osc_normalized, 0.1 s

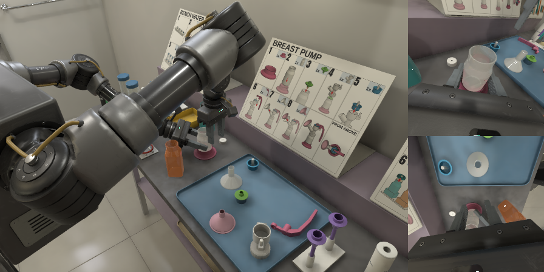R 567 -123 140, 0 0 -100, -100 -1 0, 39. L 605 -35 50, 52 -77 -37, -83 -56 -1, 51. Base. Camera -8 -644 710, 57 57 -59, 68 -74 -6

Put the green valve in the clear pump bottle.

[-0.038, -0.080, -0.012, 0.003, 0.000, 0.097, 0.32, 0.000, 0.000, 0.000, 0.000, 0.000, 0.000, 0.27, 0.000, 0.000, 0.000]
